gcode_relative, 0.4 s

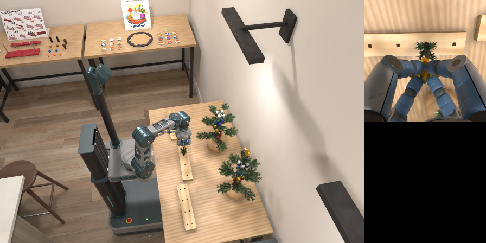R 424 36 186, 0 1 -100, 71 70 1, 12, tips 0 -14 157, 15 0 157, 0 16 157, -17 0 156. Base. Camera 303 -984 1665, 7 63 -77, 99 -12 -1

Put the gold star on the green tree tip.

G91 G1 X-0.9 Y4.8 Z-7.1 A-0.1 B-0.5 C0.0 S0.0
